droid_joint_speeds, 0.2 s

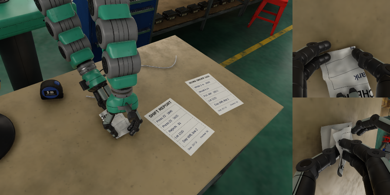R joints -24 15 0 29 35 -12 -9, 745 -26 32, 79 -3 -62, 61 -6 79, 0, tips 0 -7 147, 12 5 147, -12 5 149. L joints 0 24 -13 7 6 22 87, 823 -46 19, 20 -7 -98, -45 -89 -3, 34, tips 0 26 145, 12 -25 146, -12 -25 146. Camera 1099 -372 602, -39 60 -70, 74 66 14

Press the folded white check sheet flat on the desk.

[0.00, 0.00, 0.00, 0.00, -0.01, 0.00, 0.00, 1.00, 0.000, 0.000, 0.000, 0.000, 0.000, 0.000, 0.000, 0.000, 0.000, 0.00, 0.00, 0.00, 0.00, 0.00, 0.00, 0.00, 0.69, 0.000, 0.005, 0.007, 0.000, 0.000, 0.000, 0.000, 0.000, 0.000]
